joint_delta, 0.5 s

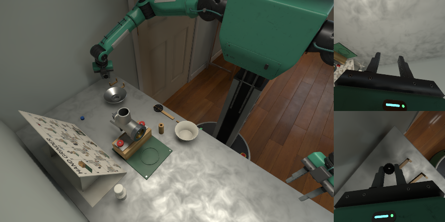R joints -1 75 -20 80 64 -74 126, 404 -731 66, -11 -22 -97, -80 59 -4, 26. L joints 6 64 -5 129 66 -80 6, 482 353 264, 40 -22 -89, 53 85 3, 46. Torso joints 821. Base. Camera 888 151 864, -50 -39 -77, -63 77 2

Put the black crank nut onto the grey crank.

R510509554633559564443474 L501500500500500500500500 B500500500
